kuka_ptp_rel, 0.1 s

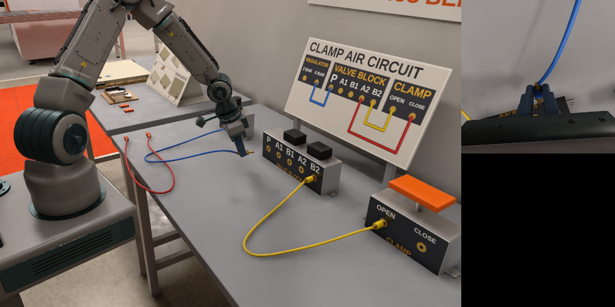R joints -31 41 -36 114 48 20 -13, 585 -1 66, 28 -11 -95, 42 91 2, 14. Torso joints 575. Base. Camera -97 -787 599, 56 69 -46, 78 -63 -1

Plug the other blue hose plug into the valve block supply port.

PTP_REL {A1 2.47, A2 0.52, A3 2.37, A4 -1.25, A5 1.17, A6 -0.65, A7 -5.49}
GRIP(0.0)
